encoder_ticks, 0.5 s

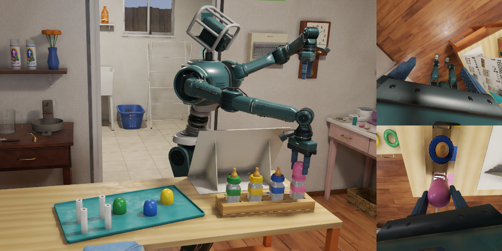R joints 86 33 -92 37 -88 85 128, 621 -381 160, 0 0 -100, -82 57 0, 51. L joints 115 30 -82 73 -73 115 -131, 494 176 458, 0 0 -100, 0 -100 0, 110. Torso joints 487. Base. Camera 916 -1865 689, -46 86 -25, 88 48 3
3031,2422,996,2465,1043,3012,3510,51,3359,2386,1112,2879,1212,3357,554,110,487,0,0,2048

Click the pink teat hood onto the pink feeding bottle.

3017,2413,996,2448,1043,3000,3502,40,3359,2383,1111,2875,1211,3358,552,110,486,0,0,2048
